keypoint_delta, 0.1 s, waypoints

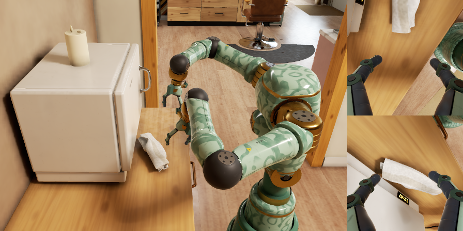R -4 577 996, -15 99 -5, 79 9 -61, 54, tips 0 -34 96, 0 32 97. L 14 583 792, -31 95 10, 89 25 37, 54, tips 0 34 97, 0 -31 97. Camera 1603, 0 52 85, 100 0 0

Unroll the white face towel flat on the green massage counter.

R473533484477485444471503540t500510500i500492500 L481531529483494495513502509t500490500i500509500
